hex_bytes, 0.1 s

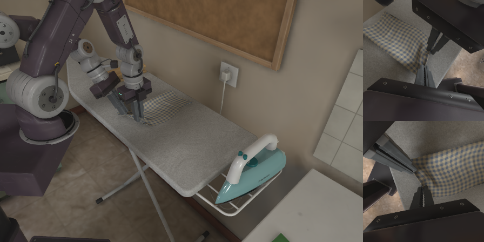R -148 638 835, 3 100 3, 72 -4 69, 7. L -212 639 874, 48 86 -15, -36 3 -93, 2. Camera 1554, 1 62 79, 100 -2 0

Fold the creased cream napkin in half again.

7FF80B7FF800800800ED88017FA805800800800F92
